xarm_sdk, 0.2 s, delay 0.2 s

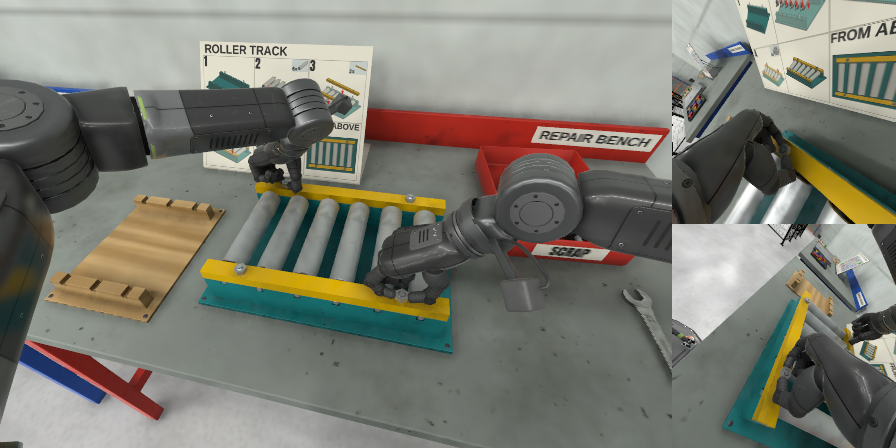R 415 -13 68, 0 1 -100, 3 100 1, 5, tips 18 33 107, 18 63 108, 7 43 74, -10 40 66, -21 39 60. L 636 234 69, 0 0 -100, -52 -85 0, 6, tips 17 -30 107, 18 -60 108, 7 -43 74, -10 -40 66, -21 -39 60. Base. Camera 158 18 465, 69 16 -70, 20 -98 -3
right.set_servo_cartesian([415.3, -13.3, 68.4, 179.6, 0.1, 178.4])
right.set_gripper_position(48)
right.move_thumb(17.7, 32.9, 106.6)
right.move_index(17.9, 63.0, 108.1)
right.move_middle(6.6, 43.4, 73.7)
right.move_ring(-9.6, 39.9, 65.7)
right.move_little(-20.9, 39.3, 59.9)
left.set_servo_cartesian([636.3, 234.1, 68.8, 179.9, -0.3, -31.6])
left.set_gripper_position(57)
left.move_thumb(17.4, -30.2, 106.6)
left.move_index(18.1, -59.6, 108.2)
left.move_middle(6.6, -43.5, 74.2)
left.move_ring(-9.8, -40.1, 65.9)
left.move_little(-21.2, -39.0, 59.6)
base.move(0.0, 0.0, 0.0)

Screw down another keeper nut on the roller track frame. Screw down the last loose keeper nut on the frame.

right.set_servo_cartesian([415.4, -13.8, 68.5, 180.1, 0.1, 174.6])
right.set_gripper_position(0)
right.move_thumb(17.7, 37.0, 104.4)
right.move_index(18.8, 56.6, 105.6)
right.move_middle(6.6, 43.4, 71.2)
right.move_ring(-9.6, 40.4, 63.2)
right.move_little(-20.9, 39.3, 57.3)
left.set_servo_cartesian([636.2, 234.0, 68.7, 179.8, -0.2, -35.6])
left.set_gripper_position(0)
left.move_thumb(18.1, -36.6, 103.7)
left.move_index(19.4, -52.3, 104.7)
left.move_middle(6.6, -43.6, 69.0)
left.move_ring(-9.7, -40.1, 60.7)
left.move_little(-20.2, -39.0, 56.1)
base.move(0.0, -0.1, 0.0)
